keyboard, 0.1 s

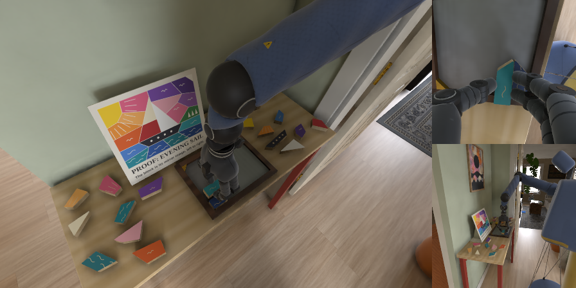R 37 573 283, 0 100 0, 66 0 -75, 22, tips 0 -23 176, 15 21 178, -15 21 178. Base. Camera 629, 5 80 60, 100 -7 0

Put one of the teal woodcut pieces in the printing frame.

> f2 s1 x15
